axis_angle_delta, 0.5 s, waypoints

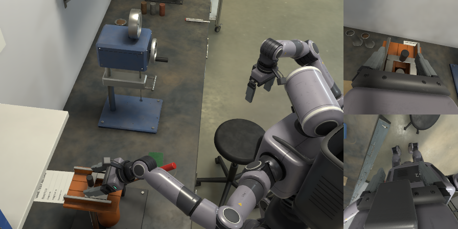R 276 41 1257, 0 0 -100, 0 -100 0, 94. L 359 729 1180, 59 59 -55, 71 -71 0, 83. Camera -284 960 2219, 51 -44 -74, -62 -78 4

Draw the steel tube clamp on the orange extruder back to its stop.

right position: 0.0 0.0 0.0
left position: 1.9 0.6 -1.8; rotation: 0.81 -0.59 0.02 0.2; gripper: 4.4
